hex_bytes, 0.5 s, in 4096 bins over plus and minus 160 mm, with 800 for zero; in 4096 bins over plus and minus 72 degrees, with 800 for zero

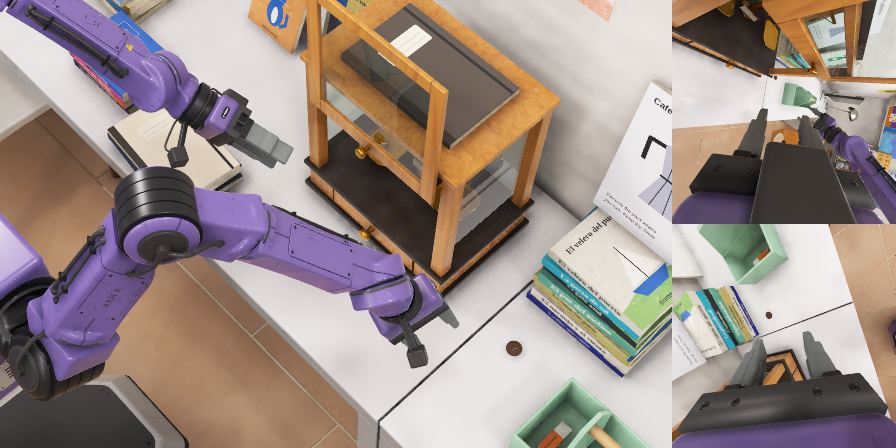R 131 1492 700, 41 91 9, -81 41 -41, 52. L -100 1400 947, 81 52 -27, 39 -82 -41, 45. Camera 1725, -1 86 51, 100 1 0

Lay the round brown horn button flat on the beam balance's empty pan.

7736C3C9098599940372781D75B70B800800800843
